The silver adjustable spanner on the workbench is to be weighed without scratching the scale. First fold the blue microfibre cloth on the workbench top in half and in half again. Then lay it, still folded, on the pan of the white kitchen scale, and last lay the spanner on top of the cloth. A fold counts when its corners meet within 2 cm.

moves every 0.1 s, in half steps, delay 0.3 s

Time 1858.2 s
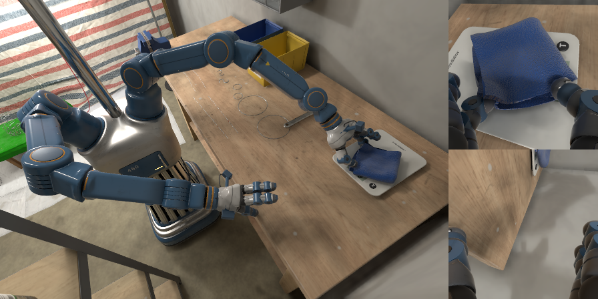C553 R504638306595532496532405499114t500429616i515571617m485570617e380595318 L583647346561559447429511430076t500540616i515427616m485456617e487584408

hold
L500500500
L500502500
hold
hold
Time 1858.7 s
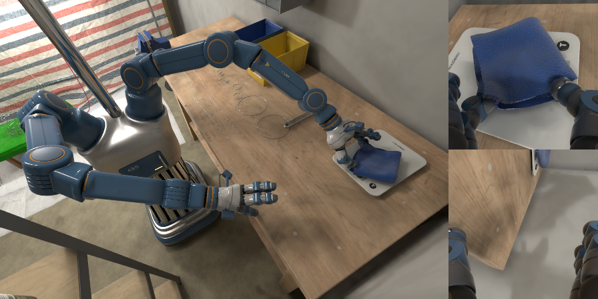C553 R504638306595532496532405499114t500429616i515571617m485570617e380595318 L583647346562558447429512430076t500540616i515427616m485456617e487584408

hold
L500500500502500501500
L500500500503500499500
L500500500504500497500
L499502502
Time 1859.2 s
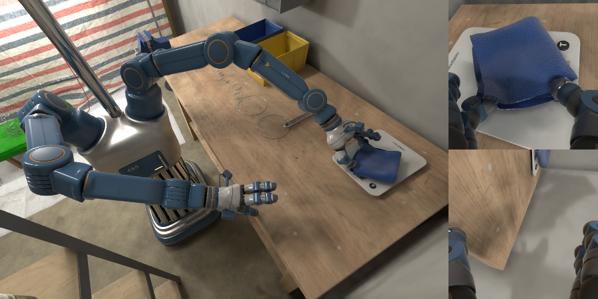C553 R504638306595532496532405499114t500429616i515571617m485570617e380595318 L583647346562558447429512430076t500540616i515427616m485456617e487584408

L499502502503500499500
L499500502504500497500
L500500500
L500502500503500499500
hold
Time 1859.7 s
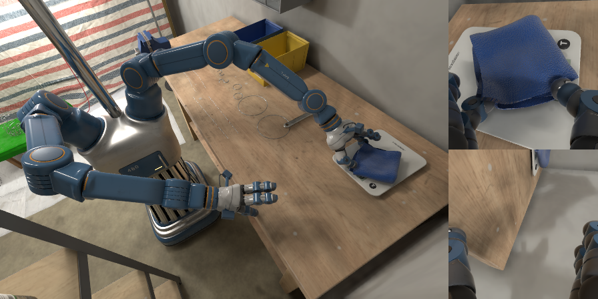C553 R504638306595532496532405499114t500429616i515571617m485570617e380595318 L583647346562559449429514431076t500540616i515427616m485456617e487583407

hold
hold
Li500494496m500489500
Lm500492501
Li500494496m500492501
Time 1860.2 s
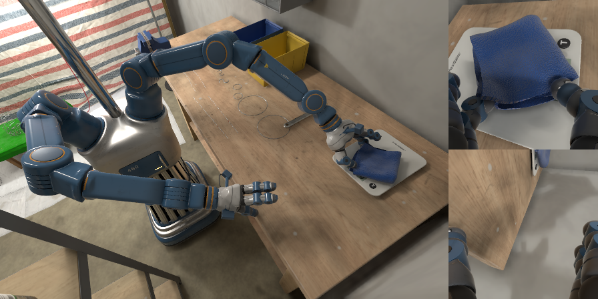C553 R504638306595532496532405499114t500429616i515571617m485570617e380595318 L583647346563559449429516431076t500540616i515427616m485456617e486583406

Li500494495m500495500
Li500495496m500495501
hold
Lm500496501
Lm500495500
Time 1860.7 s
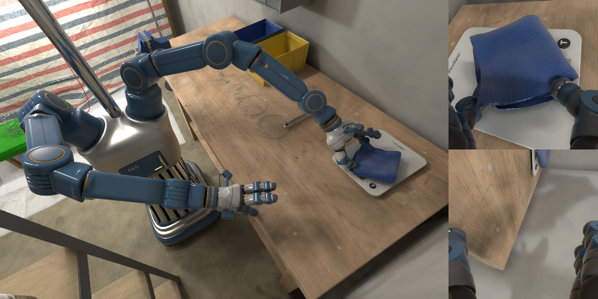C553 R504638306595532496532405499114t500429616i515571617m485570617e380595318 L583647346563559449429516431083t500540616i515420611m485447618e486583406

Lm500495500
Lm500495500
Lm500496500
Lm500496500
Lm500496499
Lm500495499
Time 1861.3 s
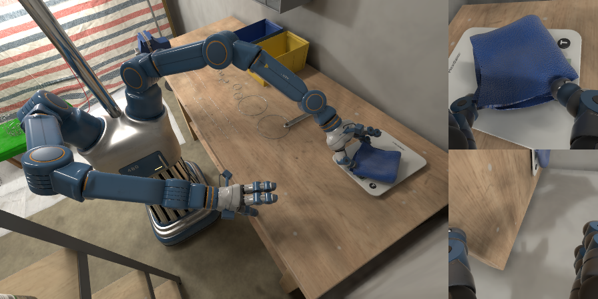C553 R504638306595532496532405499114t500429616i515571617m485570617e380595318 L583647346563559449429516431089t500540616i515417609m485439619e486583406

hold
Lm500496499
Lm500496499
hold
Lm500497499
L499498502m500497499
L497492505
L495486506
L495482506
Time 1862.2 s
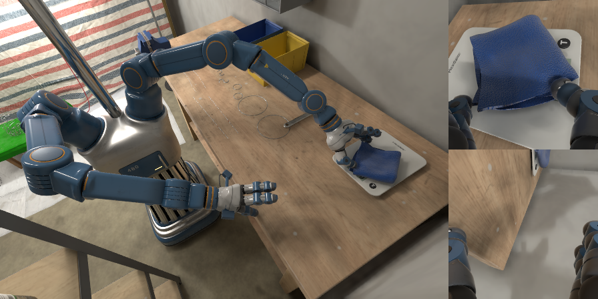C553 R504638306595532496532405499114t500429616i515571617m485570617e380595318 L583647346563559449429516431094t500540616i515417609m485430617e486583406

L493480505
L492480507
L491480509
L491482509
L492482507
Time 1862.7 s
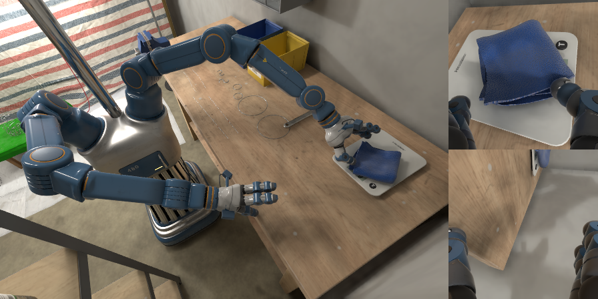C553 R504638306595532496532405499114t500429616i515571617m485570617e380595318 L581643347563559450429516431095t500540616i515417609m485428616e485578408

L493484505
L495490504
hold
L499498502
hold
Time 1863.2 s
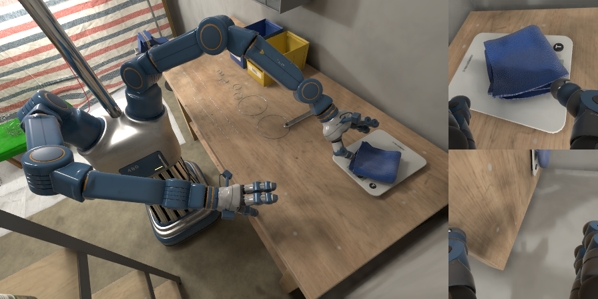C553 R504638306595532496532405499114t500429616i515571617m485570617e380595318 L579639349563559450429516431095t500540616i515417609m485428616e484573410

hold
hold
L482488509t500495500i500518509m500506501
L468478517497498501500t500490500i500524509m500511501
L470476518488490505500t500488499i500524507m500513500
L481484515480482512500t500494500i500518503m500512500
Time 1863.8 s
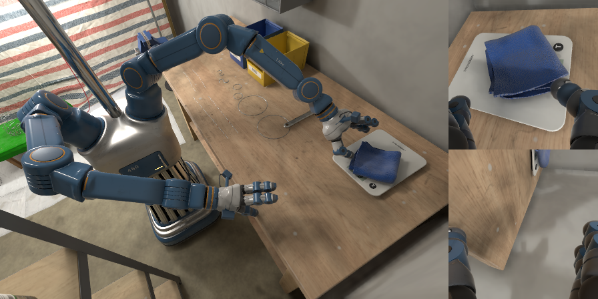C553 R504638306595532496532405499114t500429616i515571617m485570617e380595318 L579639349563559450429516431095t500540616i515417609m485428616e483571412

L491492513476478515500t500494500i500513501m500511500
L496494512476478515500i500512500m500512500
L497496510476478515500i500512500m500512500
L497494510476478515500i500511500m500511500
L497494510475478514500i500512500m500512500
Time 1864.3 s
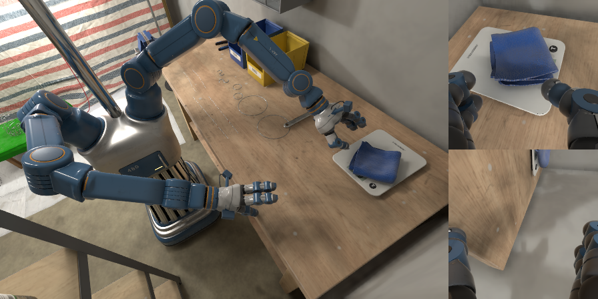C553 R504638306595532496532405499114t500429616i515571617m485570617e380595318 L573634354565557450439500421062t500529616i515445618m485445618e481566419

L499494511475478514500i500512500m500512500
L499496511476478515500i500512500m500512500
L498494508477478513500i500512500m500512500
L497494510477478513500i500512500m500512500
L497496510475478514500t500496498i500502499m500502499
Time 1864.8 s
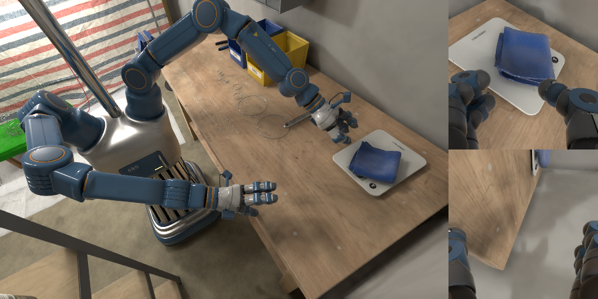C553 R504638306595532496532405499114t500429616i515571617m485570617e380595318 L573633356568555451459473413044t500527616i515461618m485461618e482566424

L499496511475478514500t500500499i500502500m500502500
L497496510476478515500t500499499i500502499m500502499
L497494510476478515500t500496499i500506499m500506499
L497494510475478514500t500491496i500509497m500509497
L499496511475478514500t500489495i500510496m500510496
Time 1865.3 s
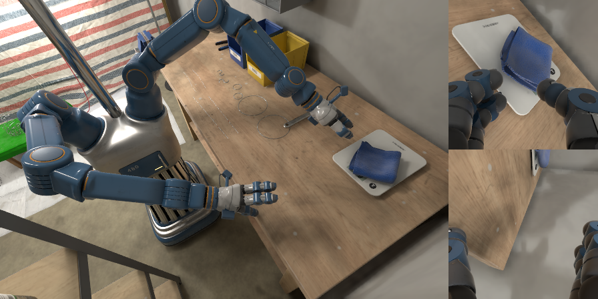C553 R504638306595532496532405499114t500429616i515571617m485570617e380595318 L572632359571553453482449416033t500526615i515470617m485470617e482566429

L499496511476478515500t500503501i500499501m500499501e502510522
L497496510477478513500t500508503i500498502m500498502e503510520
L497496510477478513500e502508517
L498494508475478514500e501506514
L497494510475478514500e500504513
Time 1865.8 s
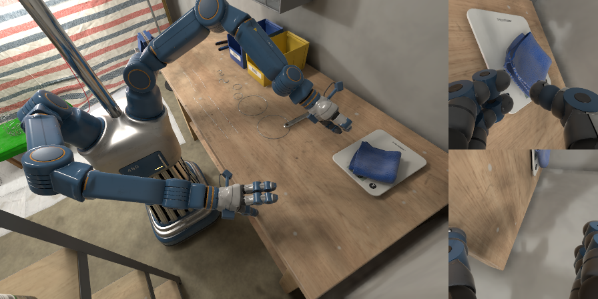C553 R504638306595532496532405499114t500429616i515571617m485570617e380595318 L572631361573552456508430429020t500520613i515477615m485477616e483568435

L497494510476478515500e500504513
L499496511476478515500e501506512
L498496508475480514500
L498498508475480514500
L501498507475480514500
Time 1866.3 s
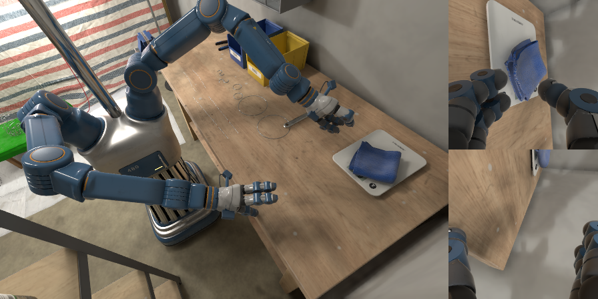C553 R504638306595532496532405499114t500429616i515571617m485570617e380595318 L571630364575553460531419450029t500527616i515475617m485475617e483570438

L502498505475480514500
L502498505473480513500
L501500503473480513500
L504502502473482513500
L506502501472482510500
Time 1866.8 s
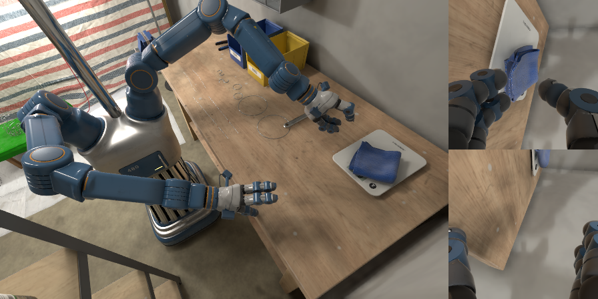C553 R504638306595532496532405499114t500429616i515571617m485570617e380595318 L571629366576553462549415479029t500527616i515475617m485475617e483572442

L504504500472482510500
L504504500471484512500e509536516
L505504498469484511500
L505504498469482511500
L504504500472482510500
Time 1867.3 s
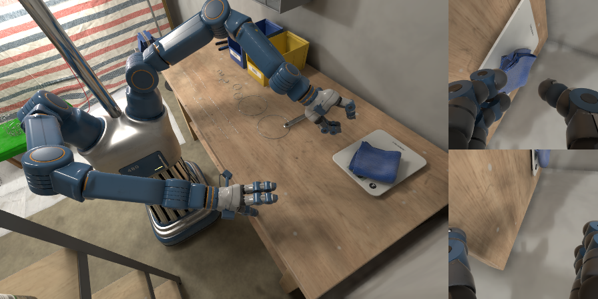C553 R504638306595532496532405499114t500429616i515571617m485570617e380595318 L572630366576552461559420510029t500527616i515475617m485475617e485579445

L505504498470484509500
L507504499469484511500
L506504501471484512500
L504504500471484512500
L504504497469482511500
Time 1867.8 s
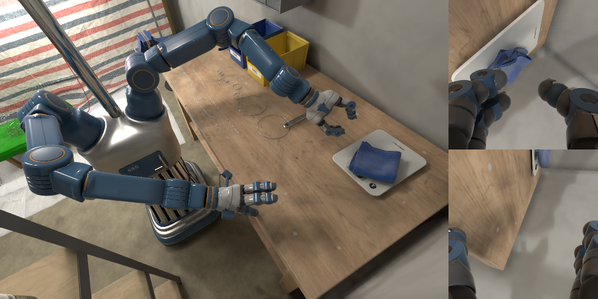C553 R504638306595532496532405499114t500429616i515571617m485570617e380595318 L574631365577548459563434541029t500527616i515475617m485475617e487588448

L505504498470482509500
L505504498472484510500
L504504500471484512500
L504504500469482511500
L505506498469482511500
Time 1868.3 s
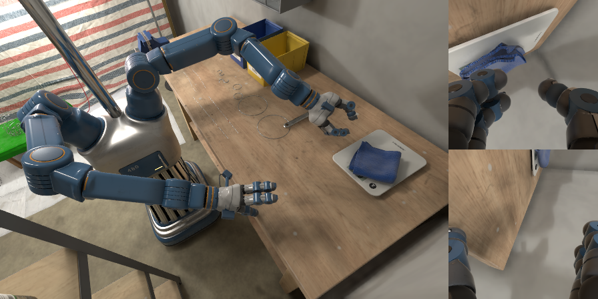C553 R504638306595532496532405499114t500429616i515571617m485570617e380595318 L575633365579545459560456567029t500527616i515475617m485475617e488597449

Re500500500 L505506498472484510500e501544498
L505506498472484510500
L506512501472484510500
L503522499477488508500
L501534498486490506500
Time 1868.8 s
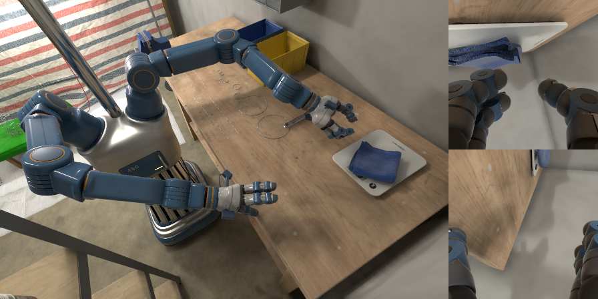C553 R504638306595532496532405499114t500429616i515571617m485570617e380595318 L577634364581542459551483584029t500527616i515475617m485475617e488608449

L501536498492494503500
L500532500
L499520502
hold
hold
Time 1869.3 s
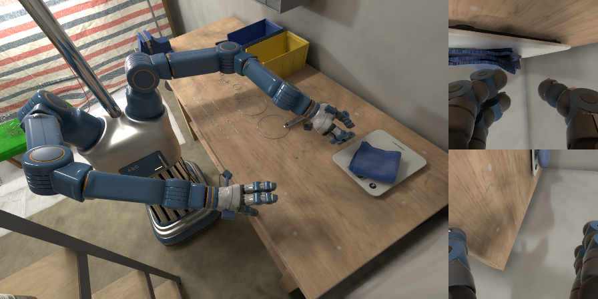C553 R504638306595532496532405499114t500429616i515571617m485570617e380595318 L578642364582541461543500590029t500527616i515475617m485475617e488617448

L500498500
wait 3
L500498500
hold
hold
L503500504500508500500
L506500505500516500500
L511502508500524500500
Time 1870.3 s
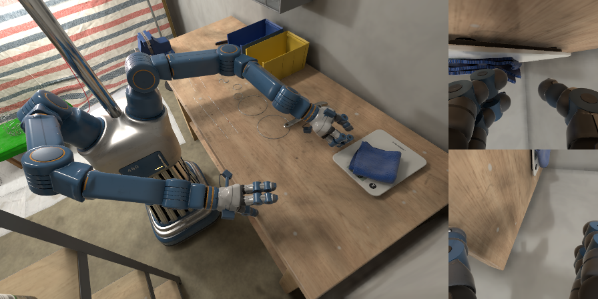C553 R504638306595532496532405499114t500429616i515571617m485570617e380595318 L578643364582541461544499590029t500527616i515475617m485475617e488617448

L511502508500528500500
L508502506499524502500e503458504
L506500505499518502500e505458496
Re502500501 L501506494499518502500e506450485
L492518485501518503500e510424460
